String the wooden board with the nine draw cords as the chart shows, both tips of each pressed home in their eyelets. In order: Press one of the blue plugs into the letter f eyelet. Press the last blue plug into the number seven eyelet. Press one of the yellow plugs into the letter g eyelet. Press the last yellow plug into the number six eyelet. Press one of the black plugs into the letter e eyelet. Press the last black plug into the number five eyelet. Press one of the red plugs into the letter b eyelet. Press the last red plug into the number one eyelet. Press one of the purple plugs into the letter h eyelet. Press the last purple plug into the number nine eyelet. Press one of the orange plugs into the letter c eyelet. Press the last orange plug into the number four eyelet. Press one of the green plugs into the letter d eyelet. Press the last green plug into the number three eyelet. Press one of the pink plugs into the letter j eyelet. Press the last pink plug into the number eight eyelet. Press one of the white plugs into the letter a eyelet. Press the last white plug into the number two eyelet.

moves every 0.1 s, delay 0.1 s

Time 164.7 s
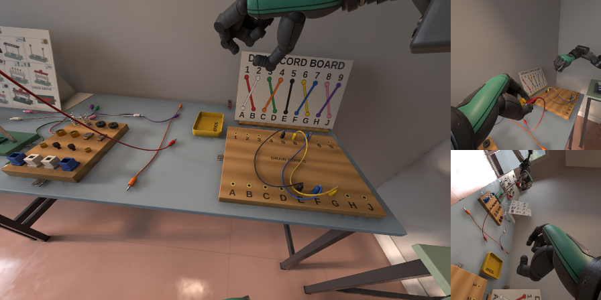C543 R506513323477579557406467509014t518527606i517567607m506544574r490540566l478539559e614507266 L413513313578562493453551428001t516464624i516442626m507455563r490457556l478459551e373525224

L489487503505514486500e510523537
L496492503504511489500e510517530
L508498505502507494500e508513520
L522502509501504497500e507513514
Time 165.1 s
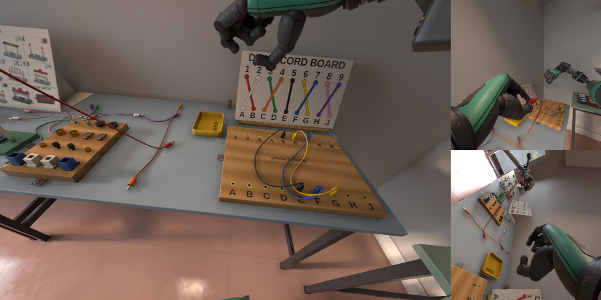C544 R506513323477579557406467509014t518527606i517567607m506544574r490540566l478539559e614507265 L410509314585549482451564440001t516464624i516442626m507455563r490457556l478459551e376534237

L534508513e507517512
L542510516e509519514
L546511517e512523517
R499500500 L547512518e516525520
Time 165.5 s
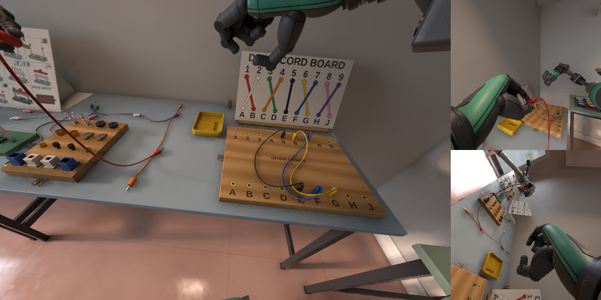C543 R506513323477579557406467509014t518527606i517567607m506544574r490540566l478539559e614507265 L423511320586547479450565443001t516464624i516442626m507455563r490457556l478459551e380541243

R497500500 L547513518e520526522
R489499501 L547511518e520521521
R480500502 L547512518e518514518
R471501504 L547512518e517509517
